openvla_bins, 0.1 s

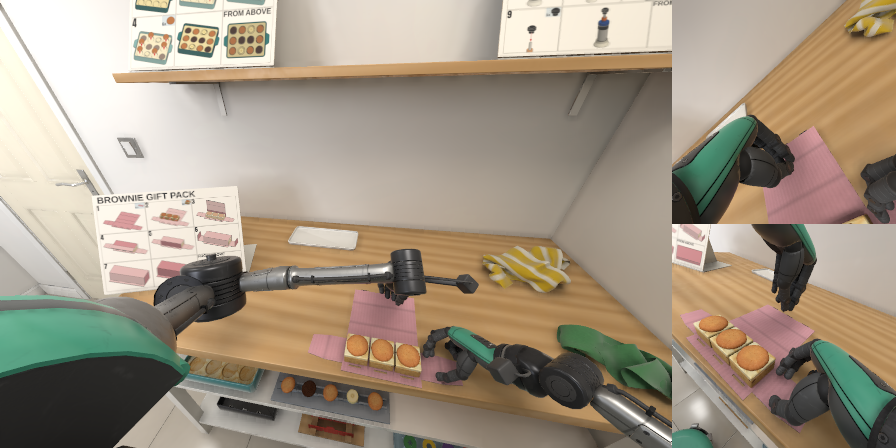R 216 302 485, -43 77 47, -16 -58 80, 30, tips 16 24 124, 23 68 125, 7 70 124, -10 40 62, -22 40 56. L 155 184 553, 1 83 56, -21 55 -81, 0, tips 14 -40 124, 21 -50 125, 4 -50 125, -12 -51 122, -28 -53 109. Base. Head 28 30. Camera 535, -2 -85 -53

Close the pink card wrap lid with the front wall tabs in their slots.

128 128 128 128 128 128 72 128 128 128 128 128 128 128 128 128 128 128 128 128 128 128 129 125 136 115 126 131 0 128 128 128 128 128 128 128 128 128 128 128 128 128 128 128 128 128 128 128 128
